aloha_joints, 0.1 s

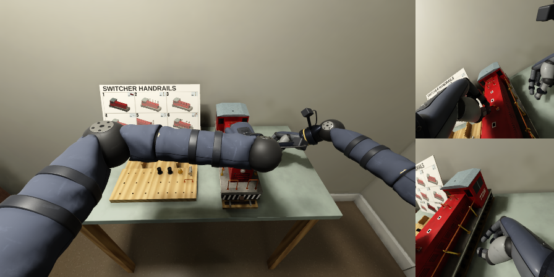R joints 62 51 -67 69 -62 56 -164, 615 -240 888, -30 75 -59, 95 14 -29, 4, tips 15 32 125, 16 60 125, 6 43 74, -10 40 66, -21 39 59. L joints 87 -2 -93 95 27 -100 102, 554 -118 984, 40 1 -92, -91 -13 -40, 0, tips 15 -40 124, 17 -51 125, 7 -43 71, -10 -41 63, -21 -39 57. Torso joints 653. Base. Camera 135 -2 1373, 76 -2 -65, -2 -100 0
[1.514, -0.039, -1.618, 1.657, 0.470, -1.747, 1.774, 0.00, 0.015, -0.040, 0.124, 0.017, -0.051, 0.125, 0.007, -0.043, 0.071, -0.010, -0.041, 0.063, -0.021, -0.039, 0.057, 1.086, 0.895, -1.169, 1.201, -1.084, 0.983, -2.871, 0.05, 0.015, 0.032, 0.125, 0.016, 0.060, 0.125, 0.006, 0.043, 0.074, -0.010, 0.040, 0.066, -0.021, 0.039, 0.059, 0.653, 0.000, 0.000, 0.000]

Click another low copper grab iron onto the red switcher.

[1.508, -0.040, -1.623, 1.654, 0.464, -1.744, 1.778, 0.00, 0.015, -0.046, 0.122, 0.018, -0.045, 0.123, 0.007, -0.043, 0.068, -0.010, -0.041, 0.061, -0.021, -0.039, 0.055, 1.086, 0.895, -1.169, 1.201, -1.084, 0.983, -2.871, 0.05, 0.015, 0.032, 0.124, 0.015, 0.060, 0.125, 0.006, 0.044, 0.074, -0.010, 0.040, 0.067, -0.021, 0.039, 0.059, 0.653, 0.000, 0.000, 0.000]
